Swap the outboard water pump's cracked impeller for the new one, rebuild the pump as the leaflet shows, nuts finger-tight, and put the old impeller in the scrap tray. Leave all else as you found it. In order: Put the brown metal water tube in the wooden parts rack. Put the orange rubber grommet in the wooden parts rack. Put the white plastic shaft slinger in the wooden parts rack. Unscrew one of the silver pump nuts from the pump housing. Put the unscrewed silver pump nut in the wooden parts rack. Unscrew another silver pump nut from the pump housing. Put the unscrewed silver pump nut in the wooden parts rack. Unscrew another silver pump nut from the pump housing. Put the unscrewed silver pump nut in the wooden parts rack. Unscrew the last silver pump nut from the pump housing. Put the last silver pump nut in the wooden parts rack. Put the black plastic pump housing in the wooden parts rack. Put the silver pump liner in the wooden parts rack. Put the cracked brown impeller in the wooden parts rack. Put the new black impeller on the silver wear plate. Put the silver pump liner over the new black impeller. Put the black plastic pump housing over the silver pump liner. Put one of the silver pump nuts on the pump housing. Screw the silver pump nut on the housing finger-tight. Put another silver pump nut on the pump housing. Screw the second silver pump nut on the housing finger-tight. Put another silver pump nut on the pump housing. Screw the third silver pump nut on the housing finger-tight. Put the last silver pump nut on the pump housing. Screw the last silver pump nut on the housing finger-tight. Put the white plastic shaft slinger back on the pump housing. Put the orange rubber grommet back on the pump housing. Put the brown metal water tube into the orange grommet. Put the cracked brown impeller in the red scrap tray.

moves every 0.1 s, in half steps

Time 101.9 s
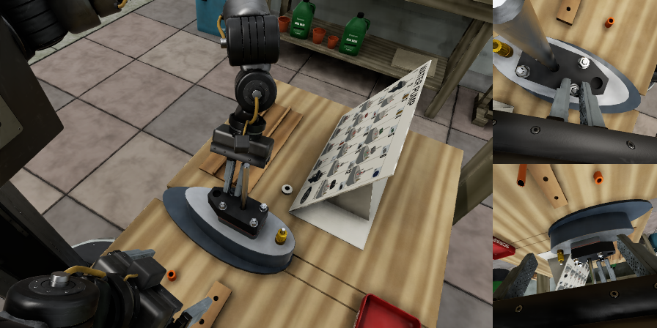C551 R478621292535581547420500559110e433558201 L497633340486590458405501533014e490550426

L502498502500458502500
L502498502500456500500
L502498502500456500500
L502498502500456500500
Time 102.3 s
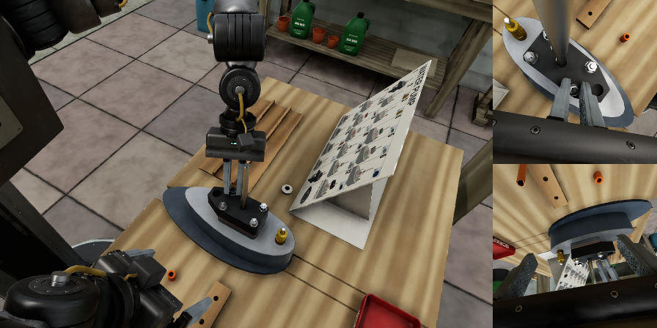C551 R478621292535581547420500559110e432558201 L498633340499590456400501503014e489552429

L502498502500458502500e498492498
L502498502500458502500
L502498500502458500500
L500496500502456500500
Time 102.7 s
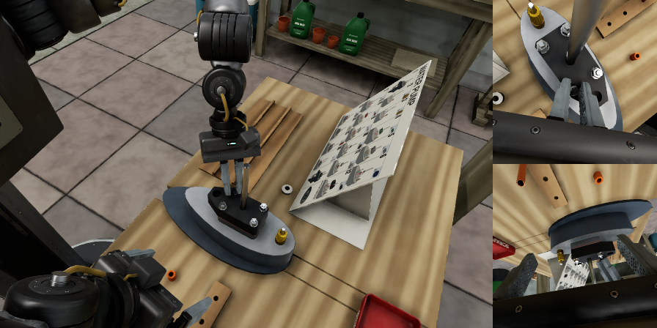C551 R478621292535581547420500559110e433558201 L498633340512590458403500474014e489550428

L500496500500456500500
L500496500498458500500
L500496500500458500500
L500496500500458500500
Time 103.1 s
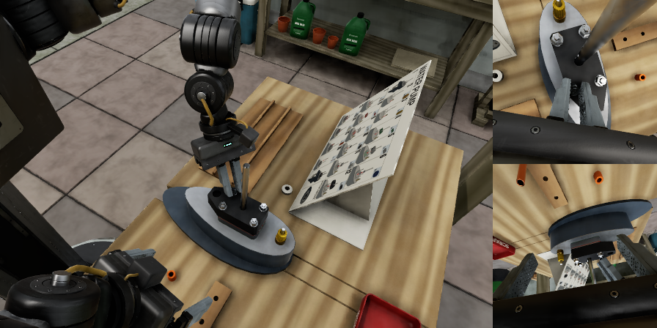C551 R478621292535581547420500559110e433558201 L498633340524590463416500446014e491548423

L500496500500458500500
L500494500500458500500e512470449
L500494500500458500500
L500494502500458500500
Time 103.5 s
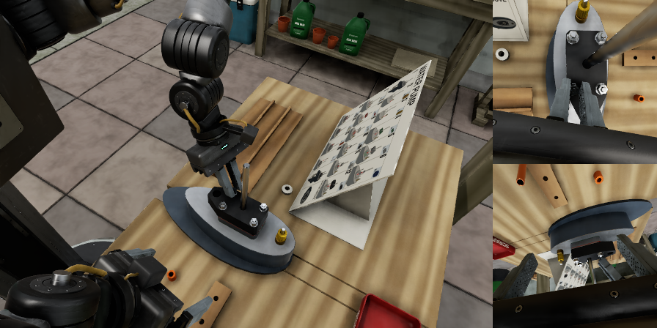C551 R478621292535581547420500559110e433558201 L499633341533590472435500424014e494543412

L500494502500458500500
L500494502500458500500
L500494500500456498500e503466426
L500494500500458498500
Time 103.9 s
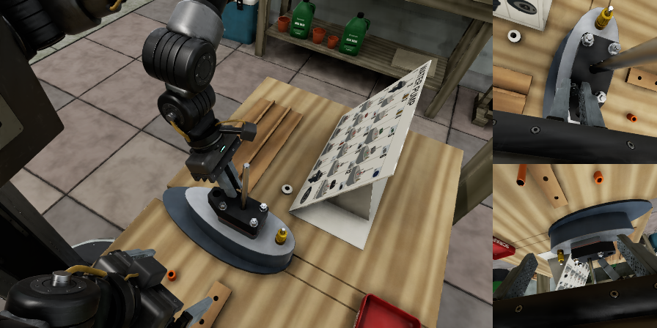C551 R478621292535581547420500559110e433558201 L499633341540590483461500408014e495538399

L500492502500458498500
L500492502498458500500
L500492502498456498500
L498492502500460498500
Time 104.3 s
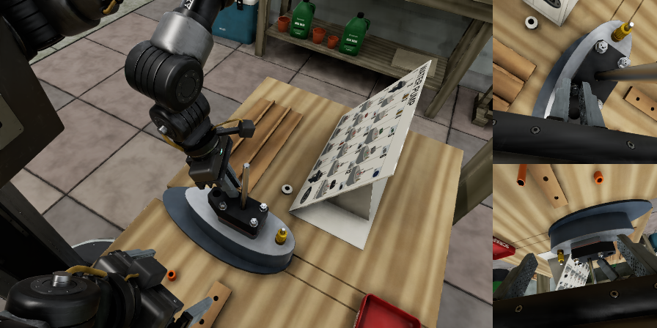C551 R478621292535581547420500559110e433558201 L499633341543590495489500401014e494535386

L498492502500474498500
hold
hold
hold
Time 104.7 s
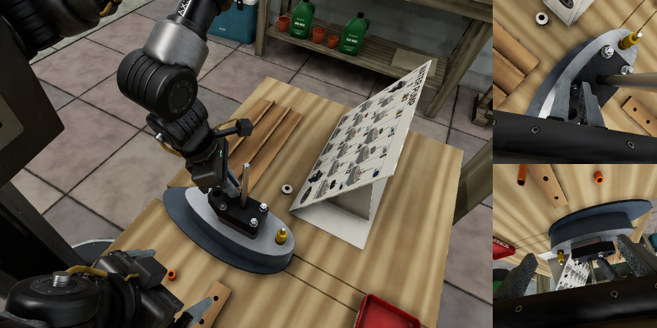C551 R478621292535581547420500559110e433558201 L499633341544590500501500400014e494534382

L498492500500500500515
L498492500500500500508
hold
L498494500500500498500
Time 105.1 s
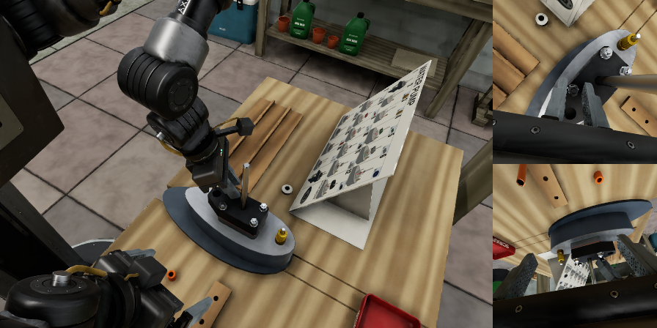C551 R478621292535581547420500559110e433558201 L499632341544590500501500400022e494533382

hold
hold
L500502500500510500500e501496506
L498502500500526500500
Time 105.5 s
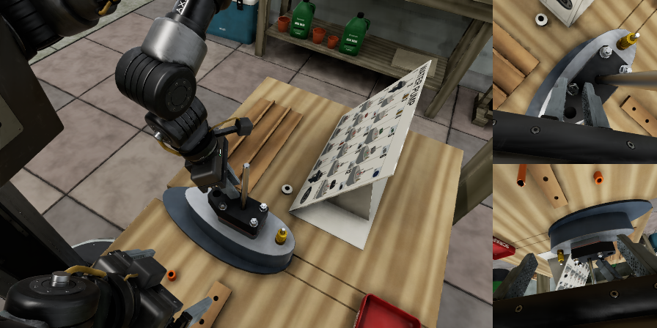C551 R478621291535581547420500559110e433558201 L499632341544590499499500400022e494533382

L498502500500536500500
L498502500500540500500
L500502500500542500500
L500502498500544500500
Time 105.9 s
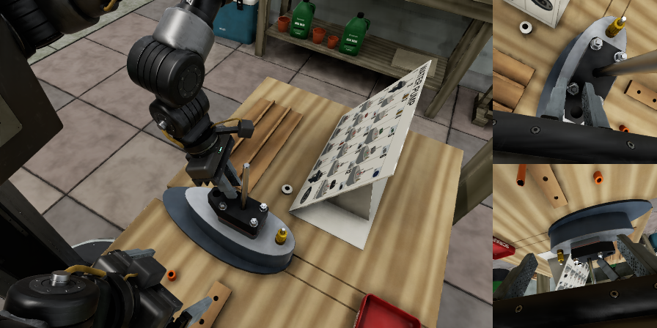C551 R478621292535581547420500559110e433558201 L499632341542590488472500404022e495536392

L500500498500544500500
L498498500500542500500
L498498500500542500500
L498500500500542502500
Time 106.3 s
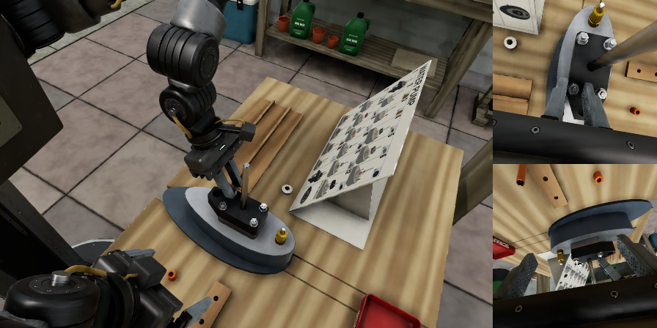C551 R478621292535581547420500559110e433558201 L499632341537590476445501417022e494541407

L500500498498542502500e486524567
L500500498498542500500
L498500498498544500500
L496500497500544500500
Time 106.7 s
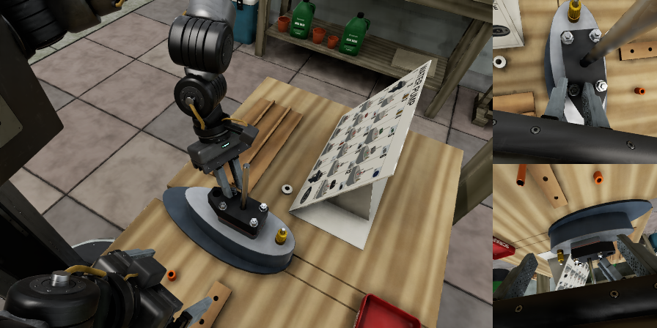C551 R478621292535581547420500559110e433558201 L498632340528590466422500437022e492546419

L498500498500542500500
L498502500500542500500
L498502500500542500500
L498500500500542500500
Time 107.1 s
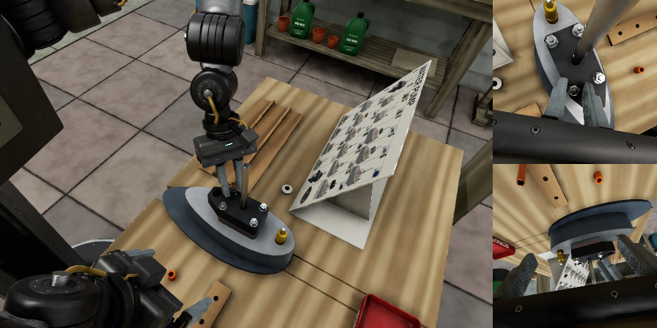C551 R478621292535581547420500559110e433558201 L498633340517590460407500462022e490550426

L498498500500544500500
L498498500500542500500e494500511
L498500500500542500500
L498500500500542500500
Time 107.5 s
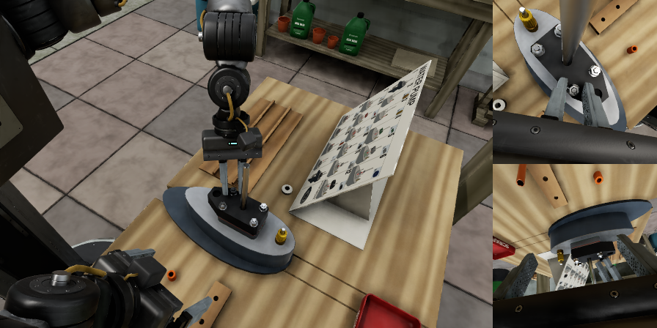C551 R478621292535581547420500559110e433558201 L498633340504590457400500491022e489551429

L498502502500542500500
L500500502500542500500
L500500502500542500500
L498500500500542500500
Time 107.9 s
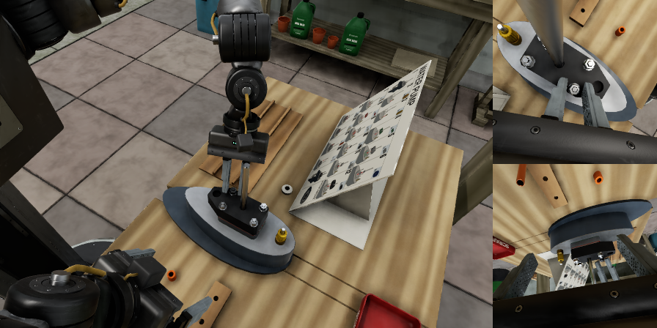C551 R478621292535581547420500559110e433558201 L498633341491590457402500521022e489551428

L496502499500542500500e510488477
L496500499500542500500
L498500500500532500500
L498500500500518502500
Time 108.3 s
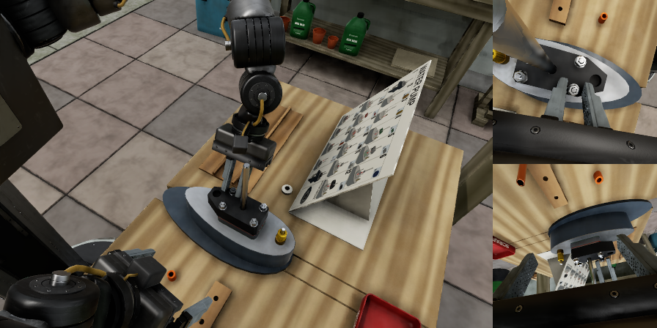C551 R478621292535581547420500559110e433558201 L497633340480590461412500547022e491549423

hold
L498500502500500500500
hold
L500500500
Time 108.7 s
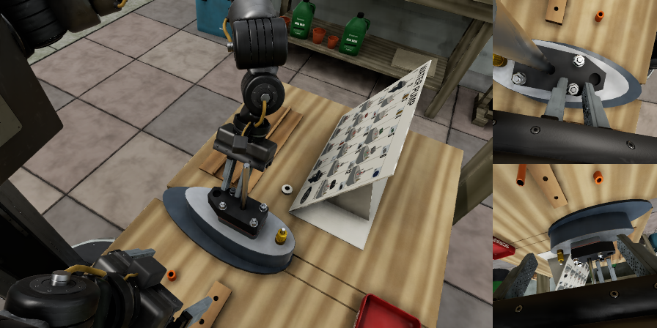C551 R478621292535581547420500559110e433558201 L497633341478590462413500549022e491549423

L500498498500500500478
hold
L500500500
hold
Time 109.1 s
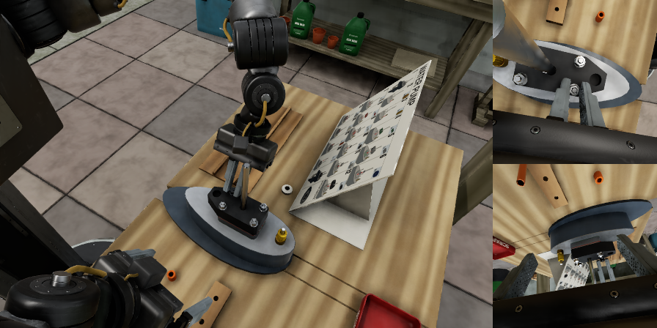C551 R478621292535581547420500559110e433558201 L497633340478590462413500549014e491549423

L498500502500498500500
L500500500500484500500
L502500500500468500500
L502500500500458500500
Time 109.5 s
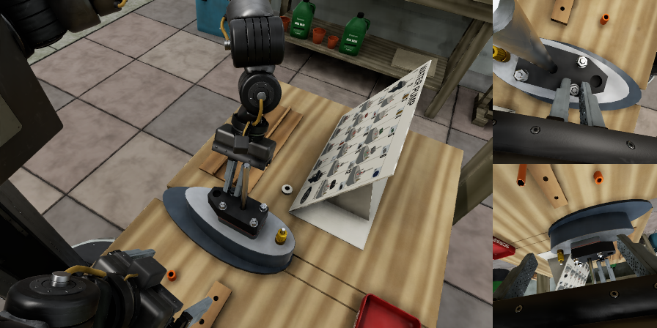C551 R478621292535581547420500559110e433558201 L497633340483590460408500540014e491550425

L502500500500458500500
L502498500500458502500
L502498502500458502500
L502498502500458500500
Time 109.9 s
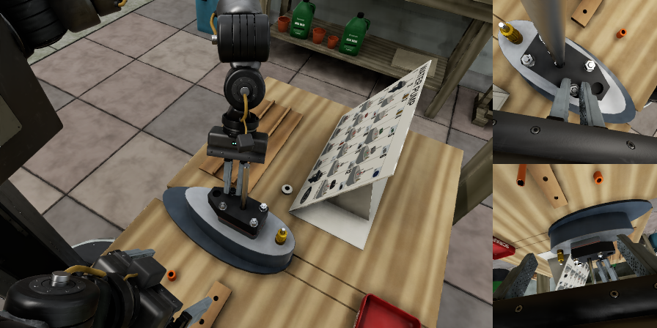C551 R478621292535581547420500559110e433558201 L498633340495590456401500511014e489552429

L502498502500458500500e495494503
L500498500500458500500
L500498500500458500500
L500498502500458500500
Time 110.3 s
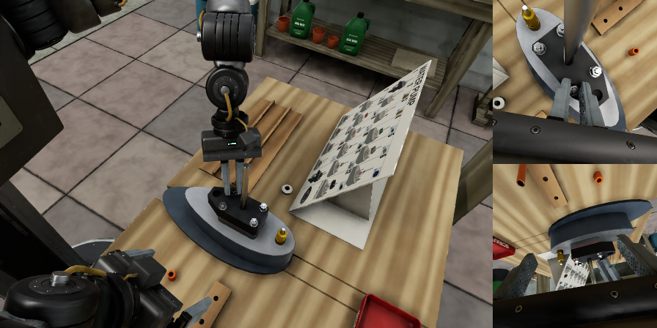C551 R478621292535581547420500559110e433558201 L498633340509590457402501481014e489551429

L500496502500458502500
L500496502500458502500
L500496502500458500500
L500496502500458500500
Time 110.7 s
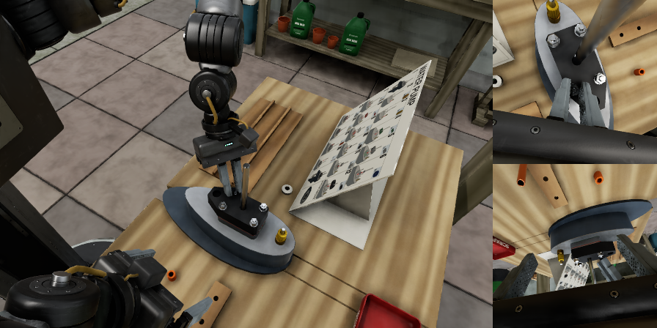C551 R478621292535581547420500559110e433558201 L498633340521590461412500453014e490549425

L500496502500458500500e512474459
L500496502500458500500
L500494502500458500500
L502494502500458500500
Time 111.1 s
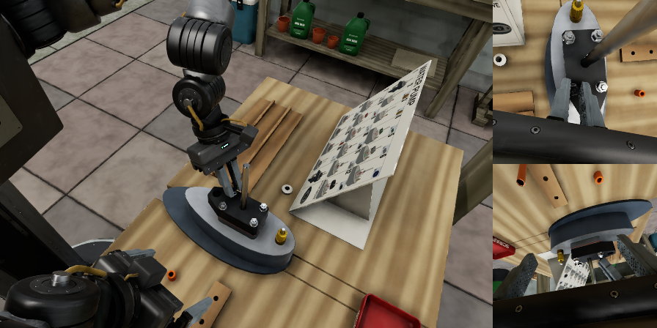C551 R478621292535581547420500559110e433558201 L499633341531590469430500429014e493545416

L502494502500458500500
L500494502500458500500
L500494502500456500500
L500494502500458500500
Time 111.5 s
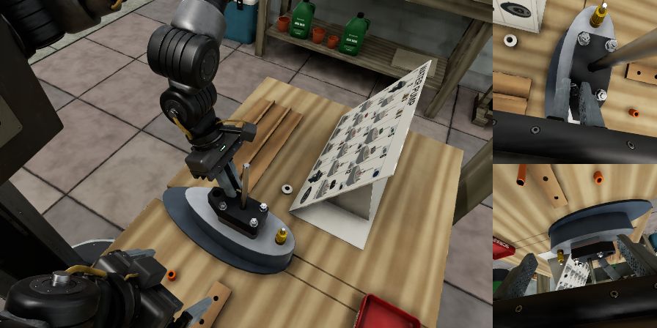C551 R478621292535581547420500559110e433558201 L499633341538590480454500411014e495540403

L500494502500458498500e499468427
L500494502500458498500
L500494502500458498500
L500494500500458500500
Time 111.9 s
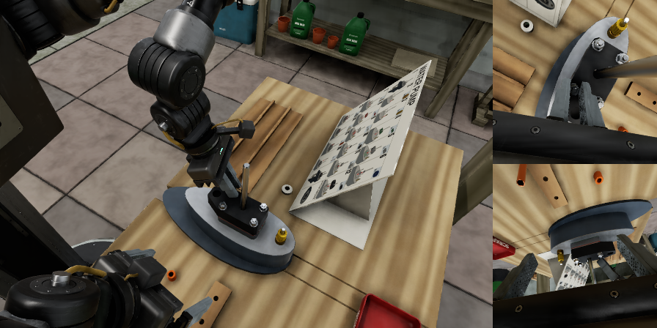C551 R478621292535581547420500559110e433558201 L499633341543590492482500402014e495535389

L500494500500460500500e489470438
L500494500500474498500
hold
hold
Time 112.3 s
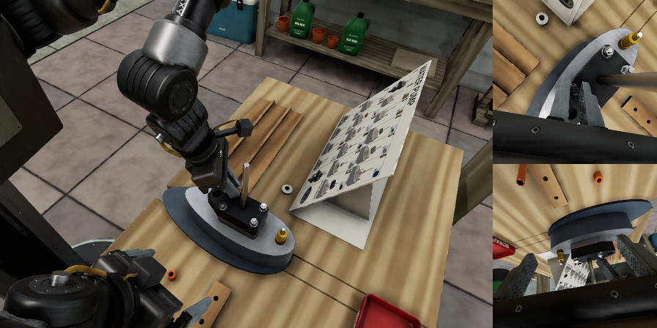C551 R478621292535581547420500559110e433558201 L499633341544590501501501400014e493532380

hold
hold
L500494498500500500515
L500494498500500500508
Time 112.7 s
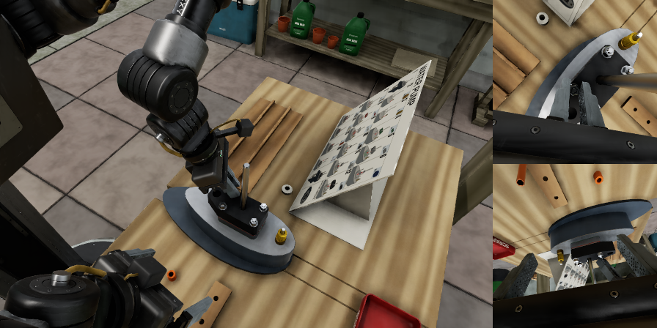C551 R478621292535581547420500559110e433558201 L499633341543590501501500400014e493532380

hold
hold
L496502499500510500500
L498504500500526500500
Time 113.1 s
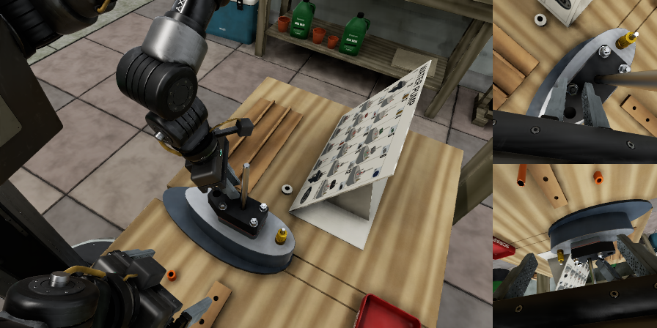C551 R478621291535581548420500559110e433558201 L499632341544590499497500400022e493531381

L500504500498538500500
L500502502498542500500
L498500502500542500500
L498500500500542500500
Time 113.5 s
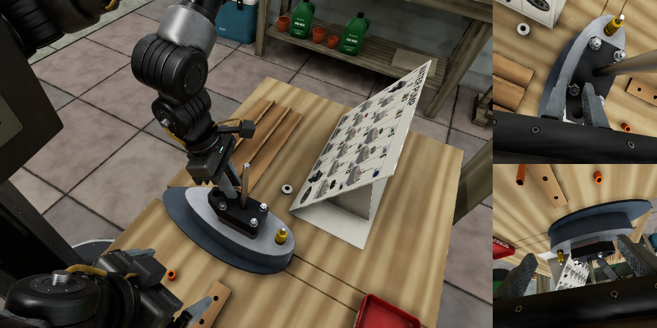C551 R478621292535581547420500559110e433558201 L499632341541590486468500405022e495535393

L499500496500542500500e498518568
L500500498500542500500
L500500500500544500500
L498500500500544500500
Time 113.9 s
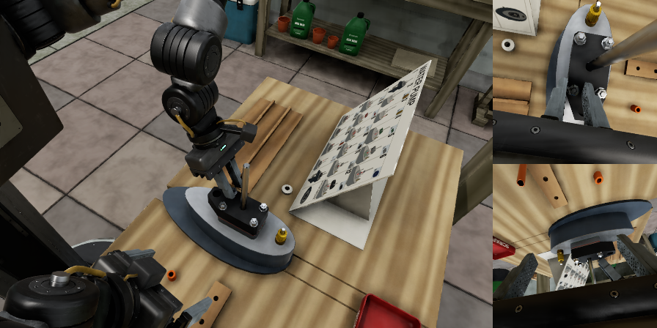C551 R478621292535581547420500559110e433558201 L499632341536590475441500419022e494540406

L498500500498542500500
L498500500498542500500
L498500500500542500500
L496500499500542500500e487516547
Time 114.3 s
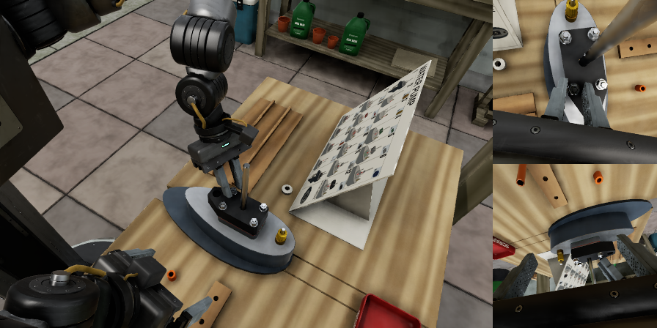C551 R478621292535581547420500559110e433558201 L498633341527590466420500439022e492545419

L498500498500544500500
L500500498500544500500
L498502500500542500500
L498500502500542500500
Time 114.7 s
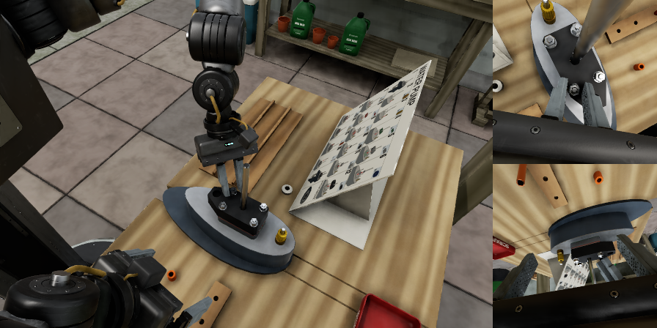C551 R478621292535581547420500559110e433558201 L498633340515590459406500466022e490548426

L498500500500542500500
L498500500500542500500
L498500500500542502500
L498500500500542502500e500496502
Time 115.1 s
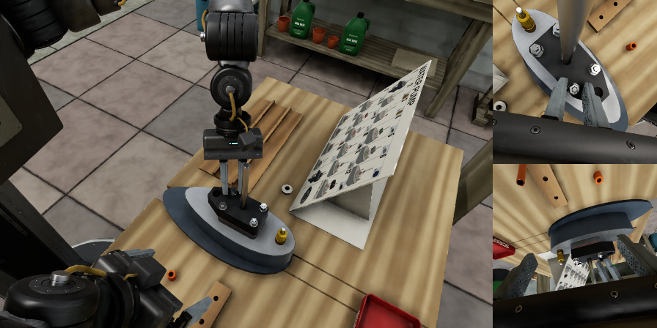C551 R478621292535581547420500559110e433558201 L498633340502590457400500495022e489550429

L498500500500542500500
L496500499500542500500
L496498499500542500500
L498498500500542500500
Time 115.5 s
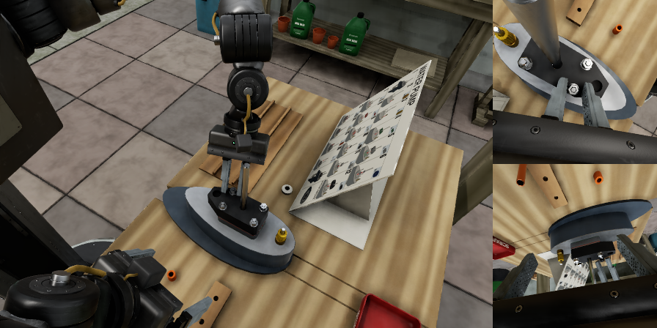C551 R478621292535581547420500559110e433558201 L497633340489590458403500525022e489549427

L498498500500542500500
L496500499500542500500
L496500499500534500500
hold
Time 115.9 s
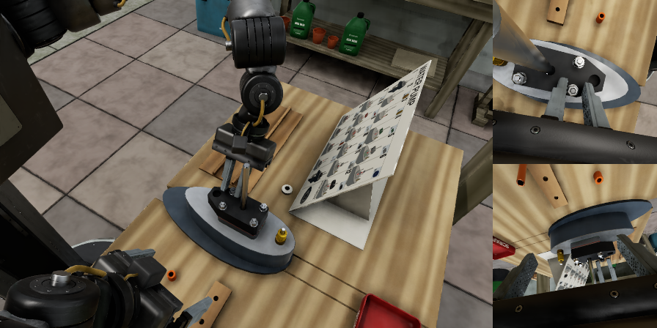C551 R478621292535581547420500559110e433558201 L497633340479590462413500549022e491548423

hold
L500500502500500500500
hold
hold
L500500498500500500478
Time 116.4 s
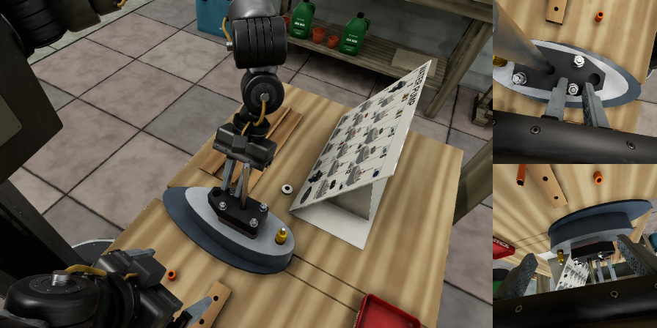C551 R478621292535581547420500559110e433558201 L497633341479590462413500549022e491548423

hold
L498498500
hold
L498498502500498500500
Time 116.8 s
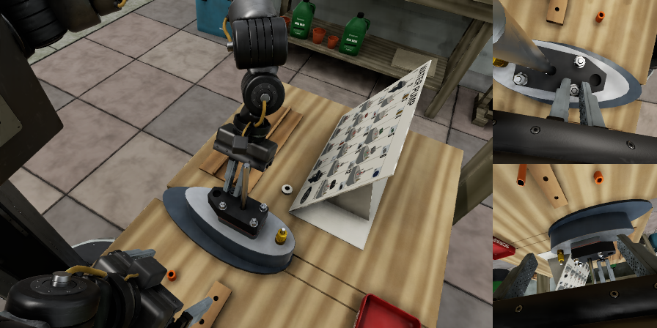C551 R478621292535581547420500559110e433558201 L497633340479590462413500549014e491548422

L498498500500484500500
L500498500500468500500e491502519
L500498500500460502500
L500498500500458502500
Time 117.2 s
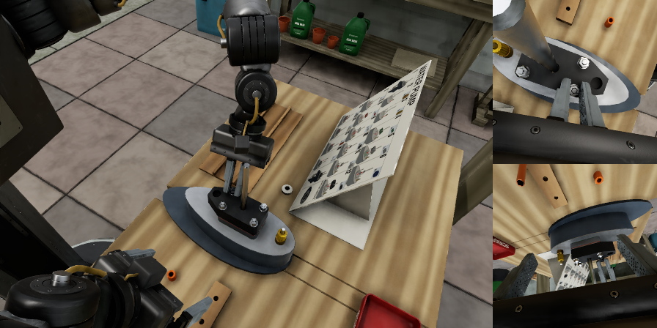C551 R478621292535581547420500559110e433558201 L497633340486590459406500533014e490549425

L500498500500456500500
L502498500500456500500
L502498500498456500500
L502496500498456502500
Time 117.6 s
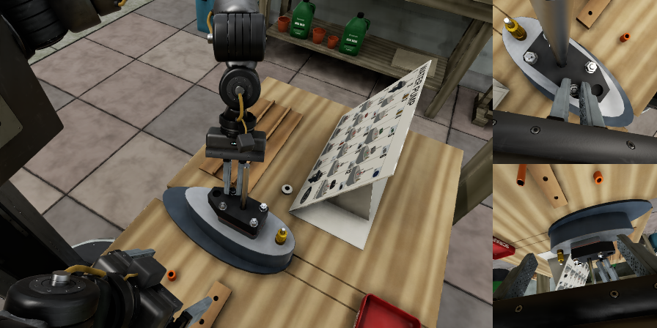C551 R478621292535581547420500559110e433558201 L498633340499590456400500503014e489550428

L500496502500458502500e498492502
L500496502500458500500
L500496502500458500500
L500496502500458500500
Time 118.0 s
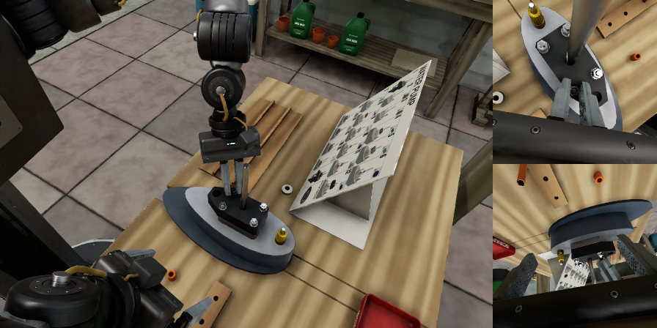C551 R478621291535581547420500559110e433558201 L498633340512590458404500473013e489549428

L500496502500458500500
L500496502500458500500
L500496502500458500500
L500496502500458500500e510474459
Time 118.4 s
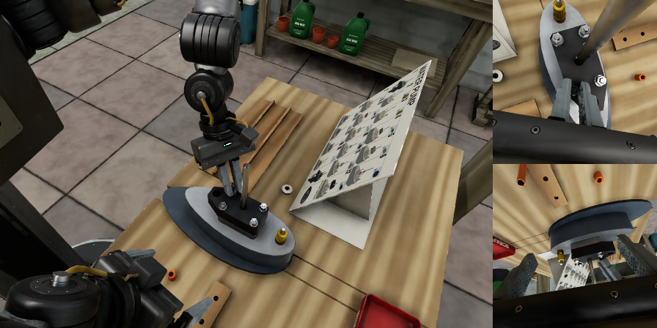C551 R478621292535581547420500559110e433558201 L498633340524590463416500446012e491547423

L500496502500458500500
L500496502500458500500
L500496502500458500500
L500496502500458500500
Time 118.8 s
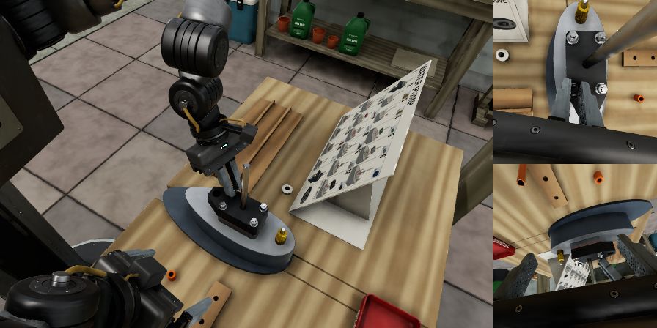C551 R478621292535581547420500559110e433558201 L499633341534590471435500424012e493542412

L500496502500456500500
L500498502500458500500
L500498502500458500500e503466426
L500496502500458500500
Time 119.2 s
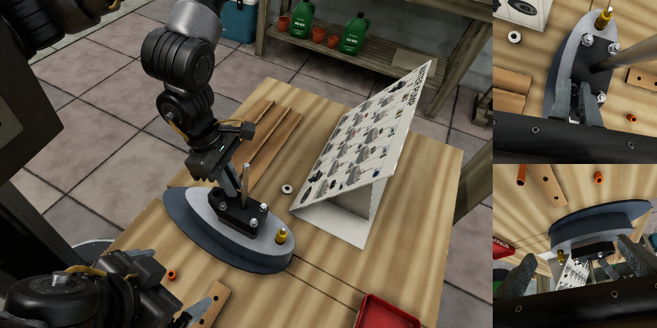C551 R478621292535581547420500559110e433558201 L499632341541590482460500408012e495537398

L500496502500458500500
L500496502500458500500
L500496502500458500500
L500496502500460500500
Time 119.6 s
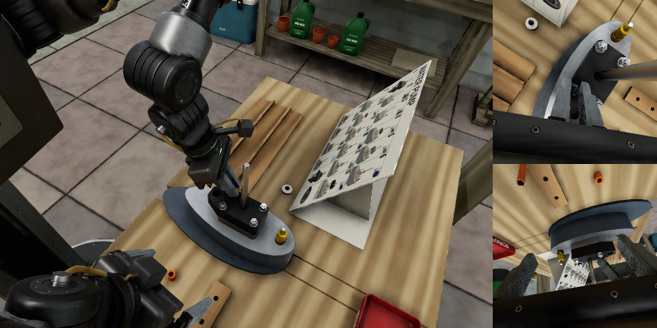C551 R478621292535581547420500559110e433558201 L499632341544590495489500401012e494533385

L500494502500474500500
hold
hold
hold
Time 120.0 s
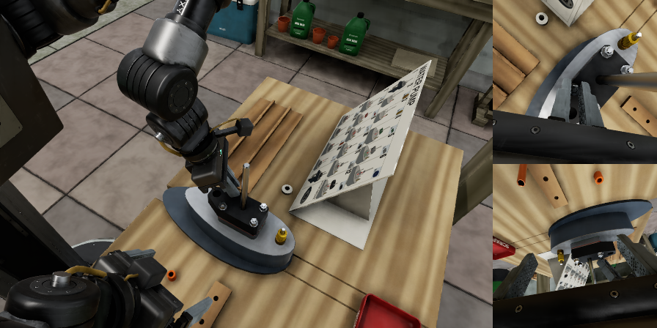C551 R478621292535581547420500559110e433558201 L499632341543590500501500400012e493532381

L500494500500500498514
L500494500500500498510
hold
hold
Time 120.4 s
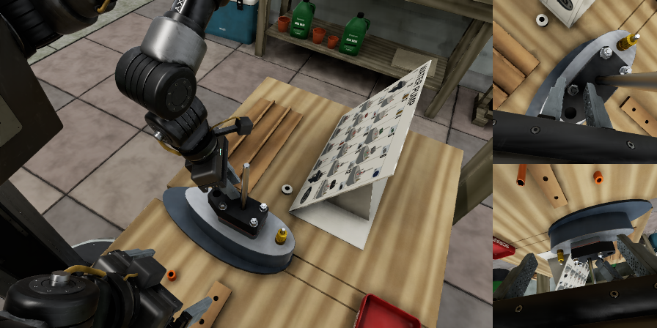C551 R478621292535581547420500559110e433558201 L499632341544590500501500400026e493531381

hold
L500502500
L500502500500508502500
L500502498500524500500
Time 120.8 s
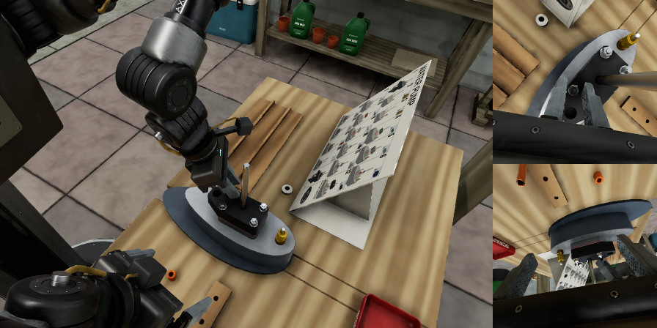C551 R478621292535581547420500559110e433558201 L499632341544590500499500400022e493532381

L500502498500538500500
L498502498500542500500
L500500500500542500500
L498500500500542500500
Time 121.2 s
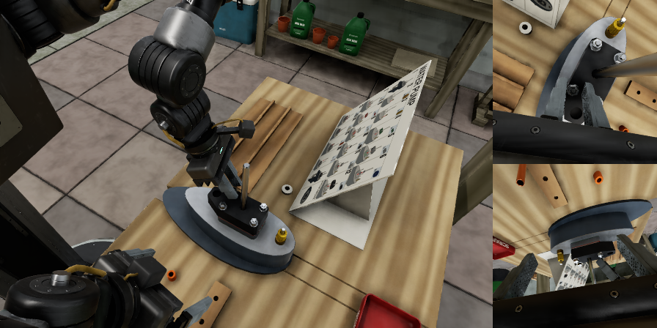C551 R478621292535581547420500559110e433558201 L499632341542590488472500404022e495535392

L498500500500544500500e497520574
L498500498500544500500
L500500500500542500500
L500500500498542500500
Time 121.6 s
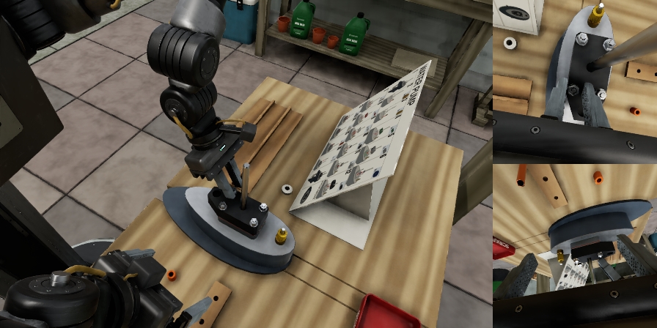C551 R478621292535581547420500559110e433558201 L499632341537590476445501417022e494540406

L498500500498542502500
L496500499500542502500
L496500497500542500500
L496500497500542500500e487516545
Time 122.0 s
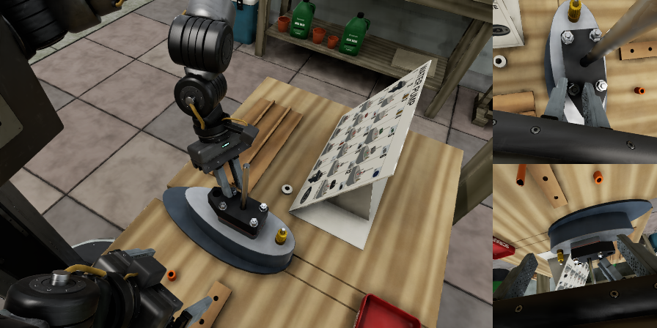C551 R478621292535581547420500559110e433558201 L498632341528590466423500437022e492545419

L498500498500544500500
L500498498500544500500
L498500500498542500500
L498500500498542500500
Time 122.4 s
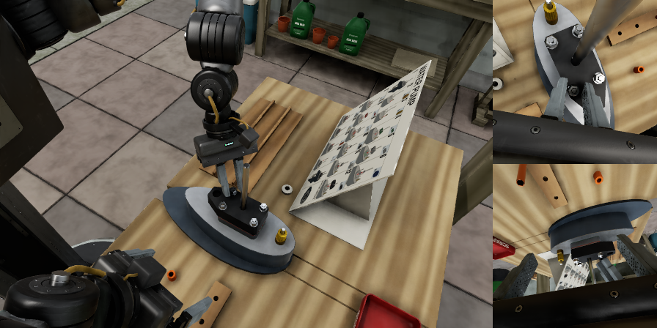C551 R478621292535581547420500559110e433558201 L498632340517590459407500462022e490548426

L498502502500542500500
L498500500500542500500e497500510
L498500500500542500500
L498500500500542500500
